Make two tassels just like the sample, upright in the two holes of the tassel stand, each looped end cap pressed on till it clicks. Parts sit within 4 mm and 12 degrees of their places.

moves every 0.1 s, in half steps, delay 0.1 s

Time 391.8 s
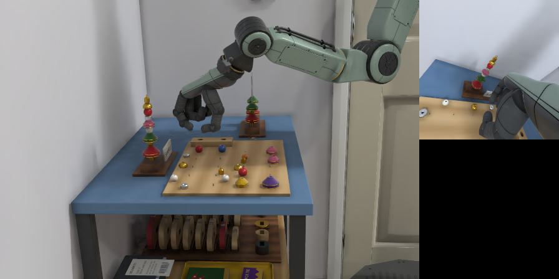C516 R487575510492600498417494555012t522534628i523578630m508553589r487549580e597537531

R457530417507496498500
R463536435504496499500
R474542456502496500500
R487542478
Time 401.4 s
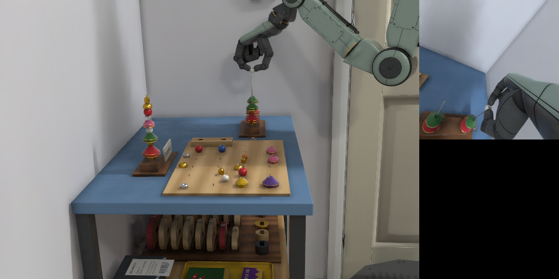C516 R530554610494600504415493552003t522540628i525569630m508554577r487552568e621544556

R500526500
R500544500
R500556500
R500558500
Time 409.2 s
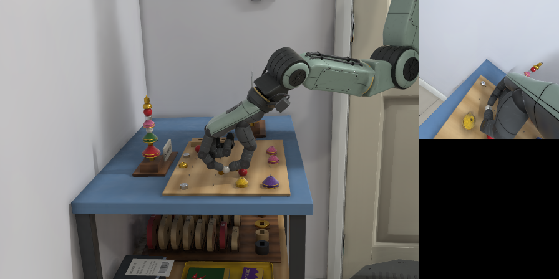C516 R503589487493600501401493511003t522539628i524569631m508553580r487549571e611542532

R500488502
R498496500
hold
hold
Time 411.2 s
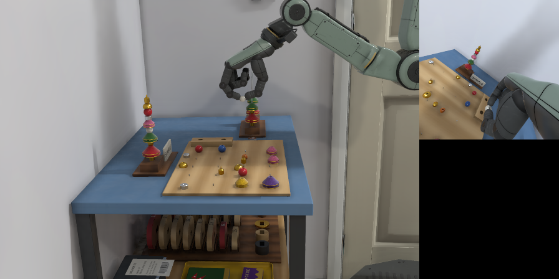C516 R518561549493600500401493511003t522540629i524569631m508554577r487551569e628546547

R522464592
R524464593
R523466588
R519470579
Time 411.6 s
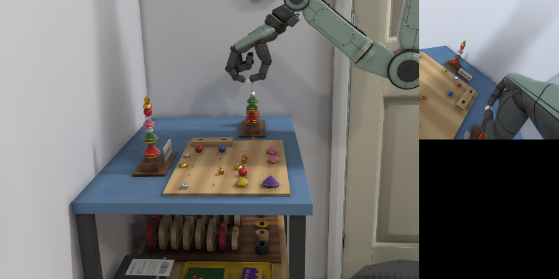C516 R523553569493600500401493511003t522540629i524569631m508554577r487551569e626545550

R515480564
R511490546
R508496535
R505500528r500500499
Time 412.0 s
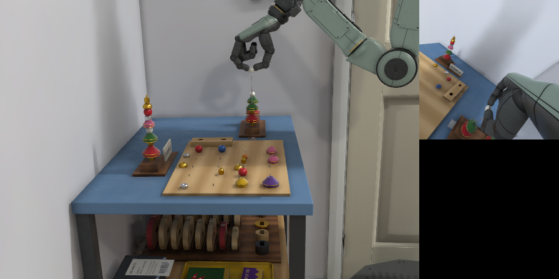C516 R527549583493600500401493511003t522540629i524569631m508554577r487551569e622545554

R504502516t501503498i501497498m500500502r500500501
Rm500499503r500499502
R500500500m500499504r500499503
Rt500503499
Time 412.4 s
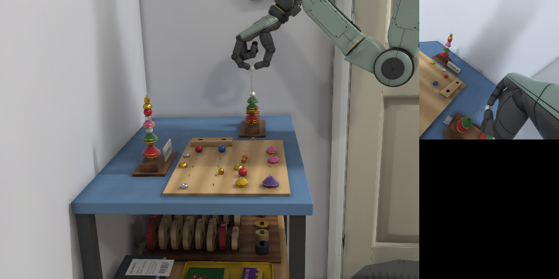C516 R527549587493600501401493511003t522539629i525569631m508553579r487551570e621544555

hold
R499502498
R497504495
R498506493
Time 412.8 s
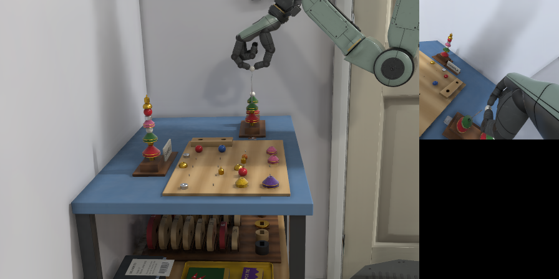C516 R527549587493600501401493511003t522539629i525569631m508553581r487550572e621544555

R498506493m500500501r500500501
R499506496
R501504496
R500504498
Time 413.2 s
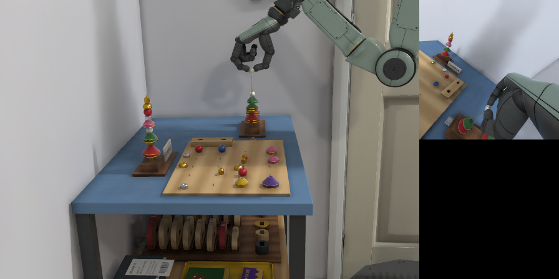C516 R527550586493600501401493511003t522539629i525569631m508553582r487550572e622545554

R498504500
hold
R500502500
R502504500
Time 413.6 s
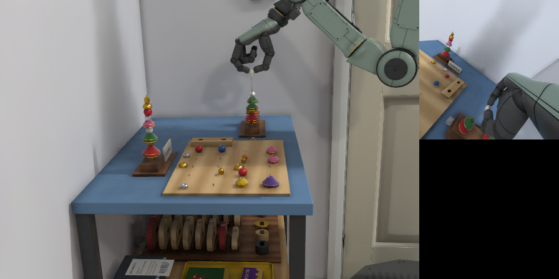C516 R527551586493600501401493511003t522539629i525569631m508553582r487550573e623545554

R500506500
hold
R500504498
R500506498
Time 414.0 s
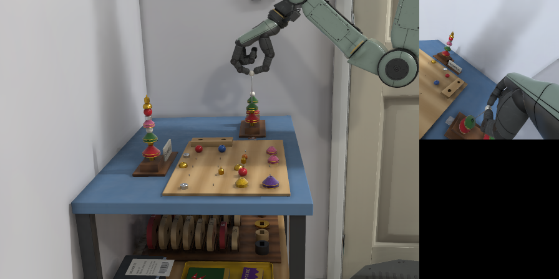C516 R527552586493600501401493511003t522539629i525569631m508553582r487550573e623545553

R500506500
R500506500
R500506500
R500504500
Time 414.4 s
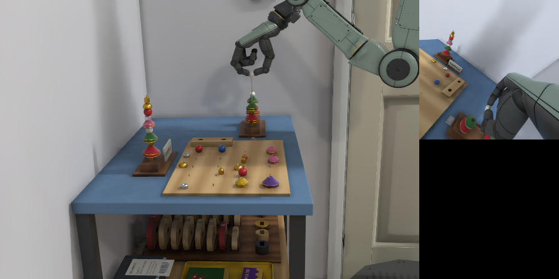C516 R527553586493600501401493511003t522539629i525569631m508553582r487550573e624545553

hold
hold
R500512500
R500528500
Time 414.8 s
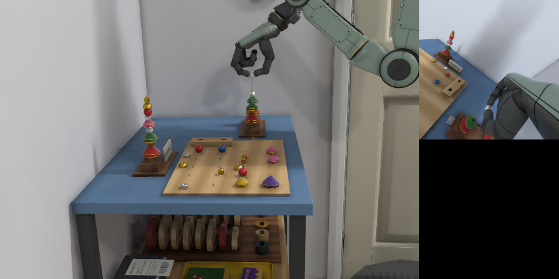C516 R527554586493600501401493511003t522539629i525569631m508553582r487550573e624545553

R502544500
R502554500
R502556500
R500550500t500502499i500498499
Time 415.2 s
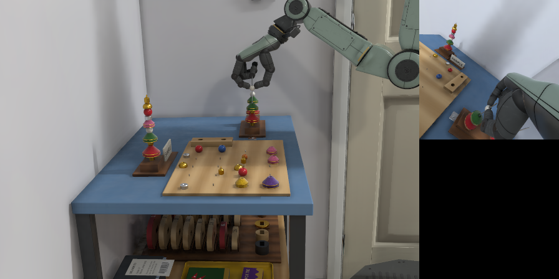C516 R527564586494600501401494511003t522539629i525569631m508553582r487550573e629545550

R500538498t500501500i500499500
R500524498t500499500i500501500
R500512500
Rt500498500i500501500
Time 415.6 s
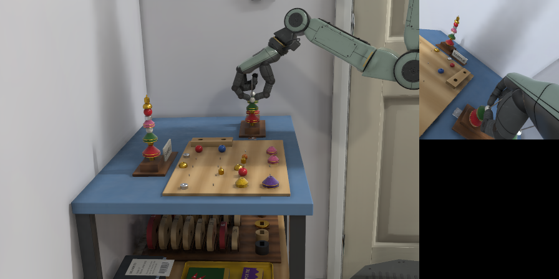C516 R527572586494600501401494511003t522539629i525569631m508553582r487550573e632546548

Rt500496500i499506500m500500503r500499503
R498500500t500494500i499509499m500500505r500499505
Rm500500506r500499505
R500500500t500498500r500499504
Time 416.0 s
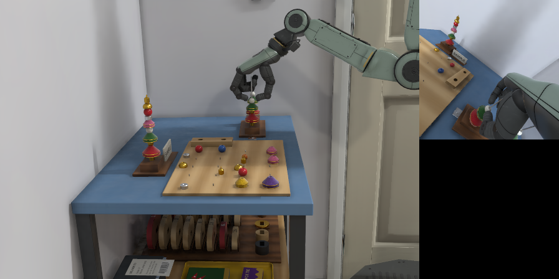C516 R527572586493600501401493511011t522534629i524576631m508552586r487549576e632546548

R500496500t500501500m500500503
R500484500t500501500
R500466500
R500442498
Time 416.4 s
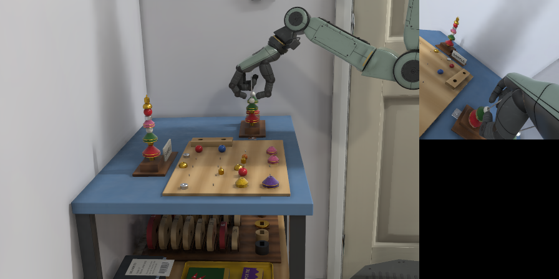C516 R527570586493600501401493511013t522534629i524579630m508552589r487548579e632546549

R500422498
R501416494
R504426484499502498500t500498500i499502500
R509476455499508498500t500496500i499504500
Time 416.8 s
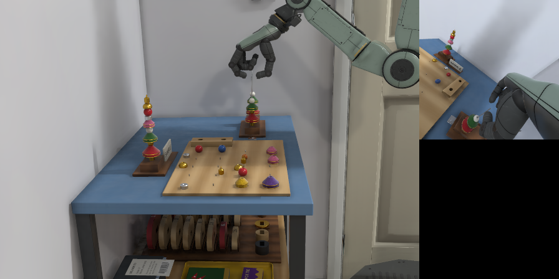C516 R527555585493600501401493511013t522534629i524579630m508552590r487548579e626545552

R513526427499514498500
R516552413499516496500
R516556411499516498500
R515556415499516498500
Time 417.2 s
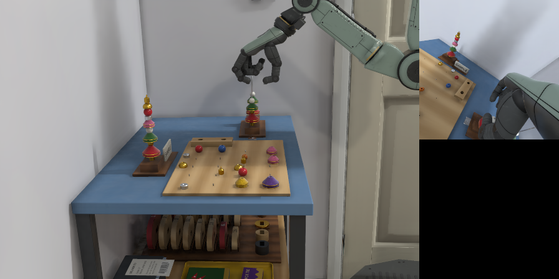C516 R530557571495600501402495520018t522530629i523583630m508552590r487548579e632546548

R515554417499516498500
R514552415499514498500
R514552415499514498500
R515554415499514498500
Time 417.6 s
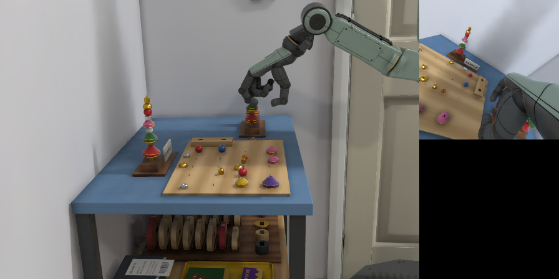C516 R534570550498600501406497533019t522530629i523583630m508552590r487548579e644545547

R517556418499514498500
R515556434496512499500
R510556453496510499500
R506548475
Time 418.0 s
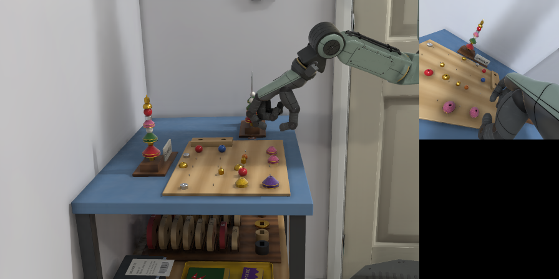C516 R537583534499600501410499543019t522530629i523583630m508552590r487548579e646545550

R502538492
R500524500
hold
hold
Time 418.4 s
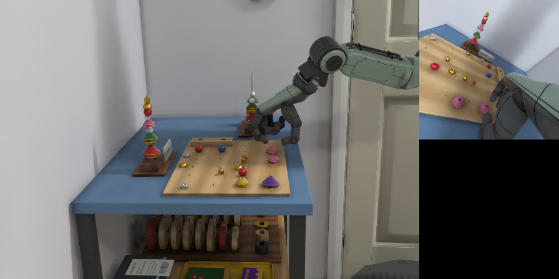C516 R538590532500600500410499544019t522530629i523583630m508552590r487548579e647545551

hold
R494506500
R489512501
R489512501
R491512502
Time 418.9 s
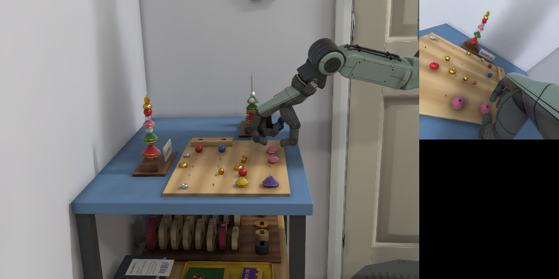C516 R537591532500600500410500544019t522530629i523583630m508552590r487548579e646545551

R496512501
R500510500
R502510500
R500510502
